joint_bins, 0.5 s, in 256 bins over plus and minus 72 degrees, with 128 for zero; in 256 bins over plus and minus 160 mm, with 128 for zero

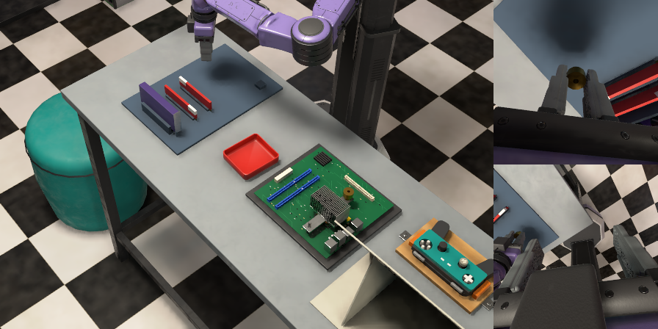R joints 146 -5 31 67 16 -97 60, 544 -41 333, 0 0 -100, 0 -100 0, 94. L joints 79 53 94 114 -64 -107 77, 454 181 90, 0 -1 -100, 31 95 0, 24. Torso joints 780. Base. Camera 733 1596 1325, -17 -62 -76, -96 27 0

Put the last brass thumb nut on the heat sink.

128 128 128 128 128 128 128 255 132 163 128 135 133 129 160 48 128 128 128 128
